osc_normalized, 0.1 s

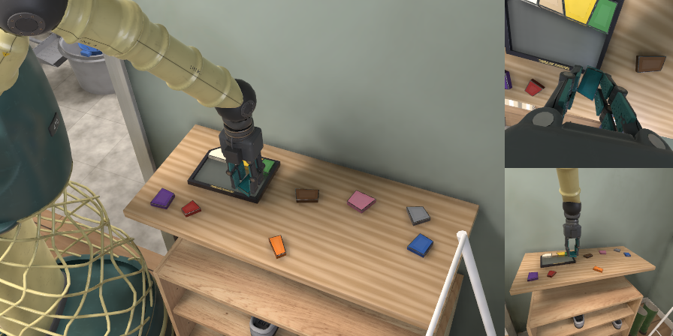R 656 -87 78, 0 0 -100, 93 -37 0, 34. Base. Camera 840 -1040 1076, -12 70 -71, 99 8 -10

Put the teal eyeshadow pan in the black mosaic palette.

[0.003, 0.018, 0.002, -0.001, 0.001, -0.125, 0.46, 0.000, 0.000, 0.000]
